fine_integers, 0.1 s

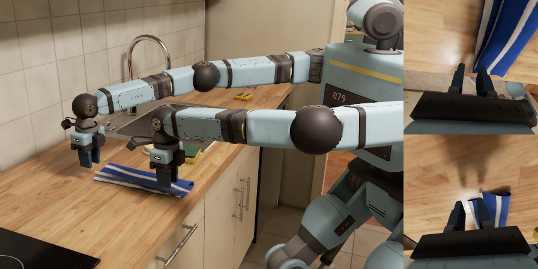R 860 -289 969, 2 -3 -100, -73 -69 0, 26. L 677 -88 968, 0 0 -100, -73 -69 0, 27. Camera 956 846 1485, -35 -86 -37, -93 37 1
86006,-28859,96880,28681,-12359,470,2636,67666,-8847,96835,-28843,12399,46,2650

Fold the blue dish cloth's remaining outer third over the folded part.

84547,-29799,95981,28848,-12280,230,2636,67676,-8867,96823,-28842,12397,48,2650
